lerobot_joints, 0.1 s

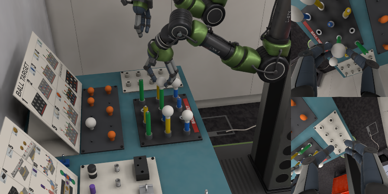R joints -7 11 122 34 -106 141, 498 -113 206, 0 0 -100, -45 -89 0, 26, tips 0 -22 146, 12 21 147, -12 21 147. L joints -3 -2 127 19 -89 155, 465 163 145, 0 0 -100, 83 -56 0, 33, tips 0 24 144, 12 -26 146, -12 -26 146. Torso joints 697. Base. Camera 616 1215 843, -7 -81 -59, -99 12 -4
{"right_j1.pos": -6.6, "right_j2.pos": 11.5, "right_j3.pos": 121.8, "right_j4.pos": 34.0, "right_j5.pos": -105.5, "right_j6.pos": 140.8, "right_grip.pos": 21, "right_thumb_x.pos": 0.0, "right_thumb_y.pos": -22.1, "right_thumb_z.pos": 145.7, "right_index_x.pos": 11.5, "right_index_y.pos": 21.0, "right_index_z.pos": 146.5, "right_middle_x.pos": -11.5, "right_middle_y.pos": 21.2, "right_middle_z.pos": 147.0, "left_j1.pos": -3.4, "left_j2.pos": -2.5, "left_j3.pos": 126.9, "left_j4.pos": 18.9, "left_j5.pos": -88.7, "left_j6.pos": 155.1, "left_grip.pos": 26, "left_thumb_x.pos": 0.0, "left_thumb_y.pos": 24.3, "left_thumb_z.pos": 144.2, "left_index_x.pos": 11.5, "left_index_y.pos": -25.6, "left_index_z.pos": 145.8, "left_middle_x.pos": -11.5, "left_middle_y.pos": -25.6, "left_middle_z.pos": 145.9, "t1.pos": 696.5, "forward.pos": 0.0, "left.pos": 0.0, "turn_left.pos": 0.0}

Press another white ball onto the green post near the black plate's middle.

{"right_j1.pos": -6.6, "right_j2.pos": 11.4, "right_j3.pos": 122.0, "right_j4.pos": 34.0, "right_j5.pos": -105.6, "right_j6.pos": 140.8, "right_grip.pos": 21, "right_thumb_x.pos": 0.0, "right_thumb_y.pos": -22.1, "right_thumb_z.pos": 145.7, "right_index_x.pos": 11.5, "right_index_y.pos": 21.3, "right_index_z.pos": 146.6, "right_middle_x.pos": -11.5, "right_middle_y.pos": 21.1, "right_middle_z.pos": 147.0, "left_j1.pos": -3.4, "left_j2.pos": -2.1, "left_j3.pos": 127.7, "left_j4.pos": 19.0, "left_j5.pos": -89.7, "left_j6.pos": 155.4, "left_grip.pos": 31, "left_thumb_x.pos": 0.0, "left_thumb_y.pos": 28.3, "left_thumb_z.pos": 144.2, "left_index_x.pos": 11.5, "left_index_y.pos": -29.6, "left_index_z.pos": 145.8, "left_middle_x.pos": -11.5, "left_middle_y.pos": -29.6, "left_middle_z.pos": 145.9, "t1.pos": 696.7, "forward.pos": 0.1, "left.pos": 0.0, "turn_left.pos": 0.0}
